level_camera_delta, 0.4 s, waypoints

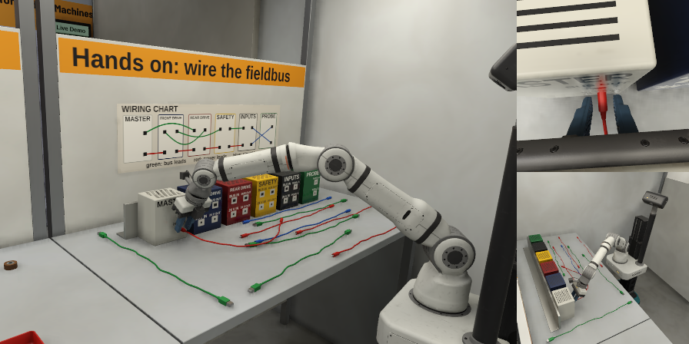R -215 459 1213, -34 88 33, 69 0 73, 28. Base. Camera 510, 1 21 98, 100 -6 0

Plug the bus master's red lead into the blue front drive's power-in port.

R545466505500508500500 B500500500
